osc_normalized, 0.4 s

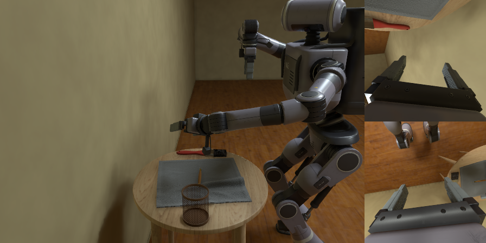R 339 37 1039, 0 0 -100, 0 100 0, 94. L 609 376 893, 61 -68 -40, 79 50 36, 94. Camera 493 1407 1312, 11 -93 -35, -99 -11 -3

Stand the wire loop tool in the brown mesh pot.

[0.000, 0.000, 0.000, 0.000, 0.000, 0.000, -1.00, -0.155, 0.091, -0.337, 0.615, 0.363, -0.349, -1.00]
